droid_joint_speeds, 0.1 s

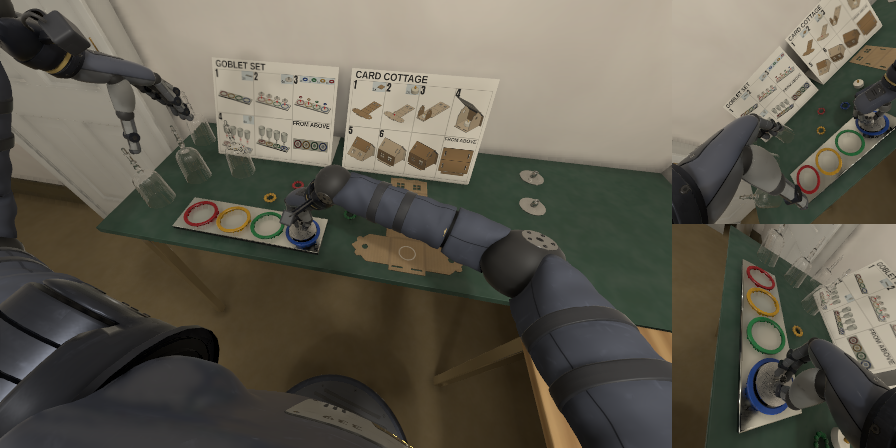R joints 72 -12 -89 70 62 -53 17, 460 269 48, 0 0 -100, 37 93 0, 6, tips 15 36 123, 24 58 125, 6 58 124, -10 43 56, -22 42 51. L joints 2 72 47 116 81 -105 13, 380 479 314, 0 0 -100, -100 0 0, 96, tips 15 12 123, 21 -106 124, 4 -106 125, -13 -107 122, -28 -104 102. Torso joints 633. Base. Head 23 51. Camera 120 30 559, 58 24 -78, 39 -92 0

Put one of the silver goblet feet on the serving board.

[-0.06, -0.03, -0.03, -0.08, -0.03, 0.06, -0.03, 1.00, 0.000, 0.000, 0.000, 0.000, 0.000, 0.000, 0.000, 0.000, 0.000, 0.000, 0.000, 0.000, 0.000, 0.000, 0.000, 0.00, -0.01, 0.01, 0.00, 0.00, 0.00, -0.01, 0.00, 0.000, 0.000, 0.000, 0.000, 0.000, 0.000, 0.000, 0.000, 0.000, 0.000, 0.000, 0.000, 0.000, 0.000, 0.000, 0.000, 0.000, 0.000, 0.00, 0.00, 0.00]
